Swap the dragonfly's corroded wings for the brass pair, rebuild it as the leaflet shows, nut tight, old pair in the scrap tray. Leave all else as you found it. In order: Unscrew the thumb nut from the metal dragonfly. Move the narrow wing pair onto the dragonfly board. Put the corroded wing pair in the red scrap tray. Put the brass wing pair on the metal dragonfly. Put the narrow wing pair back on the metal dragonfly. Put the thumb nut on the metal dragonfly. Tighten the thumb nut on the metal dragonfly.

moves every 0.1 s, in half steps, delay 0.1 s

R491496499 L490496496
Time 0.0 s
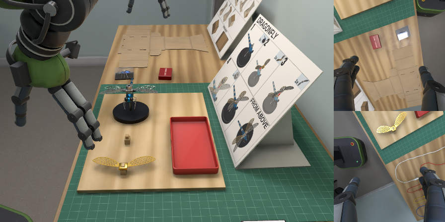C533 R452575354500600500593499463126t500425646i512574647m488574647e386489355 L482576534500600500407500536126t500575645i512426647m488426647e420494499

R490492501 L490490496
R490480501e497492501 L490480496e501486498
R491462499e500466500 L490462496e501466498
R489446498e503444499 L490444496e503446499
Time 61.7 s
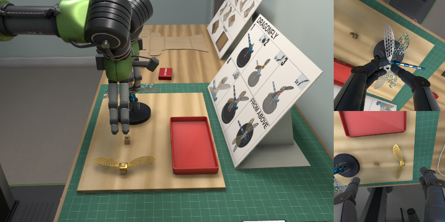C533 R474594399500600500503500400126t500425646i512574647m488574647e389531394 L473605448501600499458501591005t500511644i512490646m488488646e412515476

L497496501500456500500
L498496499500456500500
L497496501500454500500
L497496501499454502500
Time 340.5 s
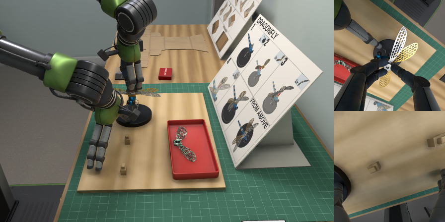C533 R463629410500600501470501405126t500398628i512602629m488601629e382532396 L473605445500600500453500588005t500511644i512489645m488489645e417510473

hold
Rt500502502 L499496502500508500500
Rt500502502 L499496502500516500500
L499496502500524500500
L498496503500530500500
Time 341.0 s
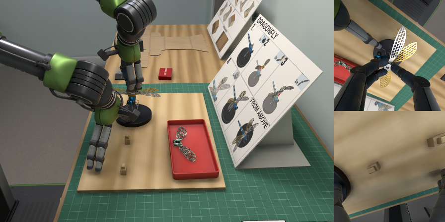C533 R463629410500600501470501405126t500396626i512602629m488601629e382532396 L473605445500600500456500590005t500511644i512489645m488489645e417510473

L498496503500534500500
Rt500505504 L501496503500536500500
L499496502500538500500
L499496502501538498500
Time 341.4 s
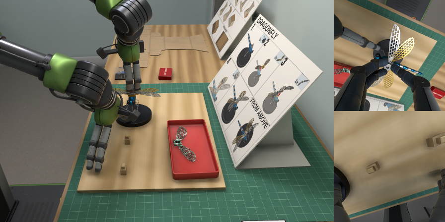C533 R463629409500600501470501405126t500396626i512602629m488601629e382532396 L474605445500600500473500596005t500511644i512489645m488489645e414512474

Rt500505504 L499496502501540498500
L499496502501540498500
L499496502500540500500
L499496502500538500500
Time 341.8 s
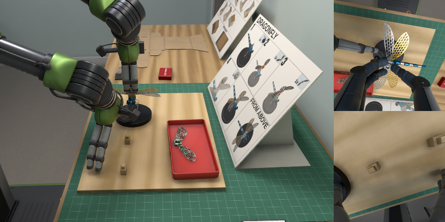C533 R463629410500600501470501405126t500397626i512602629m488601629e382532396 L474605445500600500495500600005t500511644i512489645m488489645e410515475

L499496502500536500500
L499496502500534500500
L499496502500530500500
L499496502500526500500
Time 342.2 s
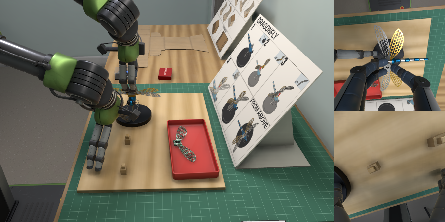C533 R463629410500600501470501405126t500397626i512602629m488601629e382532396 L474605445500600500517500599005t500511644i512489645m488489645e407518477

hold
L499496502499508497500
Rt500505504
hold
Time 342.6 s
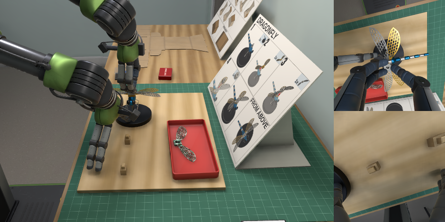C533 R463629410500600501470501405126t500397626i512602629m488601629e382532396 L474605445500600500528500596005t500511644i512489645m488489645e405519478

L499496502500500500500
hold
hold
L499496502500510500500
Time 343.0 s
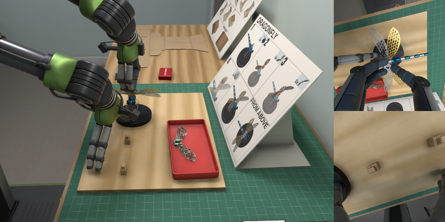C533 R463629410500600501470501405126t500397627i512602629m488601629e382532396 L474605445500600500528500596005t500511644i512489645m488489645e404519478

L499496502500518500500
L499496502500526500500
L499496502500530500500
L499496502500532500500
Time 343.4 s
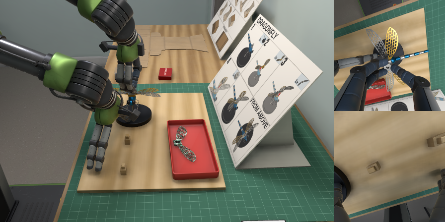C533 R463629410500600501470501405126t500397627i512602629m488601629e382532396 L474605445500600500537500593005t500511644i512489646m488489645e403520479

L499496502500536500500
L499496502500538500500
L499496502500540500500
L499496502499540497500
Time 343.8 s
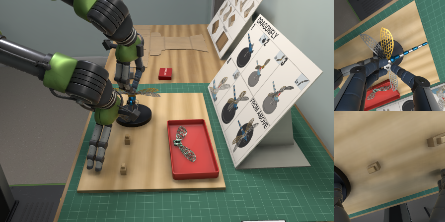C533 R463629410500600501470501405126t500397627i512602629m488601629e382532396 L474605445499600500556500583005t500511644i512489646m488489645e400522481

L499496502499540497500
L497496501499540497500t500477488i500522488
L497496501500538500500
L497496501500536500500
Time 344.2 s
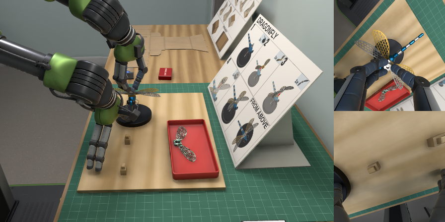C533 R463629410500600501470501405126t500397627i512602629m488601629e382532396 L474605445500600500573500568005t500511644i512489645m488490645e396525484

L499496502500534500500
L499496502500530500500
L499496502500526500500
L498496503500518500500
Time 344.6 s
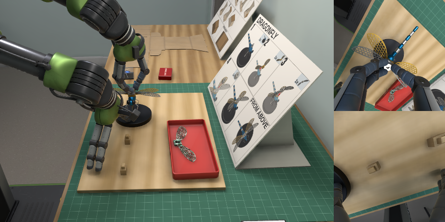C533 R463629410500600501470501405126t500397627i512602629m488601629e382532396 L474605445500600500585500553005t500511644i512489645m488490645e393526486

hold
hold
hold
L498496503500508500500
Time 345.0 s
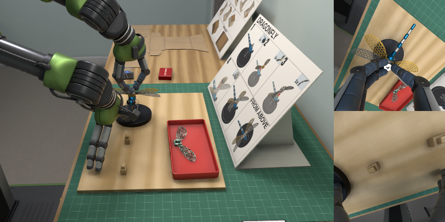C533 R463629410500600501470501405126t500397627i512602629m488601629e382532396 L474605445500600500588500548005t500511644i512489645m488490645e392526487

L496496502500518500500
L497496501500526500500
L497496501500530500500
L497496501500534500500
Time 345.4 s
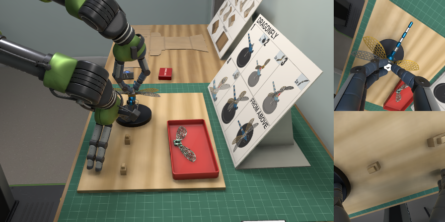C533 R463629410500600501470501405126t500397627i512602629m488601629e382532396 L474605445500600500592500539005t500512644i512489645m488490645e391527488

L497496501498536499500
L497496501498538499500
L499496502498540499500
L499496502500540500500
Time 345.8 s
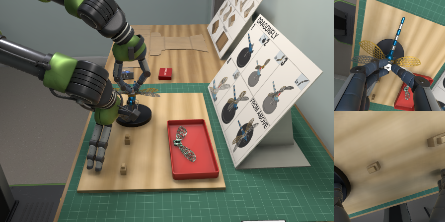C533 R463629410500600501470501405126t500397627i512602629m488601629e382532396 L474605445500600500598500520005t500512645i512489645m488490645e389528490

L497496501500540500500
L497496501500540500500
L498496499500540500500t500474485i500518491m500518491
L498496499500538500500
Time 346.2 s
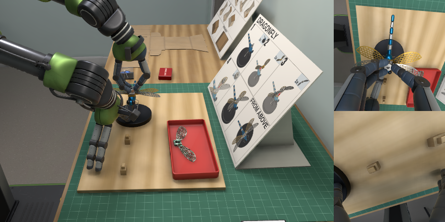C533 R463629410500600501470501405126t500397627i512602629m488601629e382532396 L474605445500600500600500497005t500512645i512490645m488490645e387529492

L497496501500534500500
Rt500505504 L496496502498532499500
L496498502498528499500i500521490
hold
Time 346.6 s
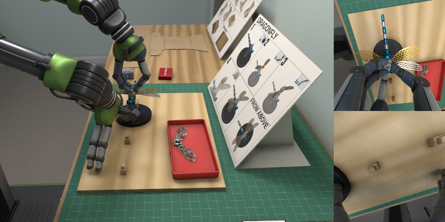C533 R463629410500600501470501405126t500397627i512602629m488601629e382532396 L474605444500600500597500478005t500511644i512488646m488491645e386529494

L498498503499510502500
hold
hold
Li500523488
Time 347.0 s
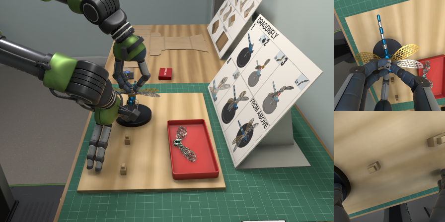C533 R463629410500600501470501405126t500397627i512602629m488601629e382532396 L474605444500600500596500472004t500510644i512487646m488491645e386529494

hold
L497498505500500500500t500487494i500512495m500509496
Lt500501500i500501500m500501500
Lt500502500i500499500m500498500
Lt500502500i500498500m500497500
Lt500502500i500497500m500496500
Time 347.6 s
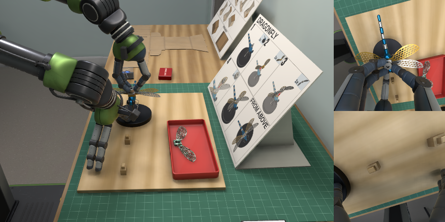C533 R463629410500600501470501405126t500397627i512602629m488601629e382531396 L474604444501600500596499472009t500513644i512485647m488490646e386529495

L498500503t500508500i500492500m500489500
Lt500516501i500486500m500481501
Lt500513501i500490500m500481500
Lm500490501
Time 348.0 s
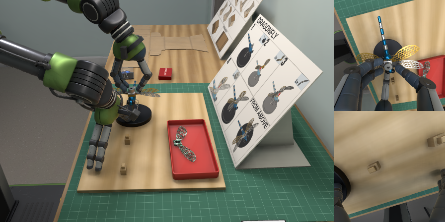C533 R463629410500600501470501405126t500397627i512602629m488601629e383531396 L474604445500600500596500472031t500524645i512476647m488477646e386529495

Lm500498500
L498496499
L497492501m500502500
L497490501500488500500
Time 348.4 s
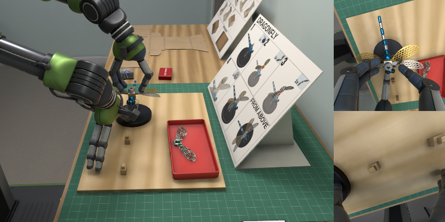C533 R463629410500600501470501405126t500397627i512602629m488601629e382531396 L474604445500600500596500472040t500528645i512472647m488471646e386529495

L496494502500466500500
L497498501500442500500
L500500500500424500500
L500500500500416500500
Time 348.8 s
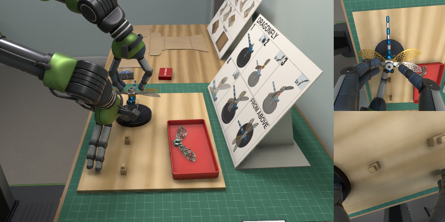C533 R463629410500600501470501405126t500397627i512602629m488601629e382531396 L473604445500600499600500492039t500528645i512472647m488472646e386529494

L500500500500410500500
L500498500500404500500
L500498500502400501500
L500498500502398501500
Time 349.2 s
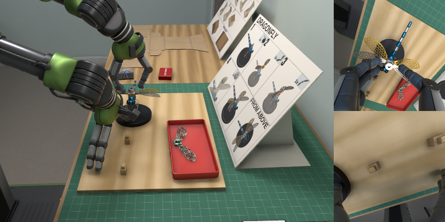C533 R463629410500600501470501405126t500397627i512602629m488601629e382531396 L474604445500600499590500543039t500528645i512472647m488472646e390528489

L500498500502396501500
L500498500502394501500
L500496500502394501500
L499498502502396501500
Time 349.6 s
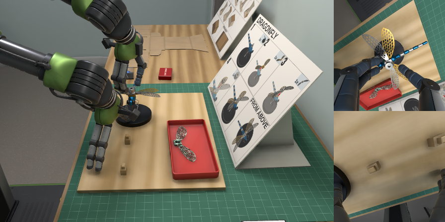C533 R463629410500600501470501405126t500397627i512602629m488601629e382531396 L474604445500600499549501587039t500528645i512472647m488472646e399523481

L499498502500396500500
L499498502500398500500
L497498501500400500500
L499498502502404501500
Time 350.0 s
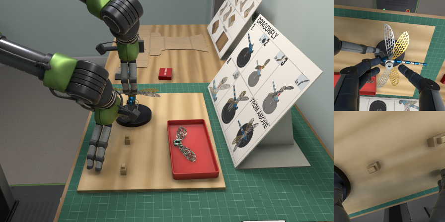C533 R463629410500600501470501405126t500397627i512602629m488601629e382532396 L474604444501600499491501600039t500528645i512472647m488472646e409516475

L499498502501408503500
L500498500501414503500
L499498502499420502500
L499498502500438500500
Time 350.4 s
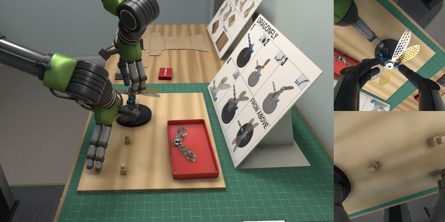C533 R463629410500600501470501405126t500397627i512602629m488601629e382532396 L474604444500600500442500581039t500528645i512472647m488472646e419508472

L498498503500462500500
hold
hold
hold
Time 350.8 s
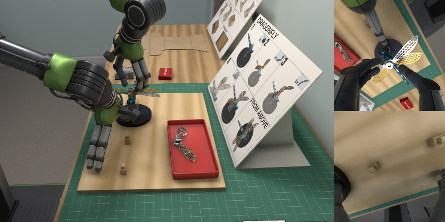C533 R463629410500600501470501405126t500397627i512602629m488601629e382532396 L474604445500600500425500566039t500528645i512472647m488472646e422506473

L497500501t500496500i500504500m500504500
L496504502i500505500m500505500
Rt500504504 L495506504t500496500i500505500
L492508505t500496500i500505500m500505500
Lt500496500i500504500m500505500
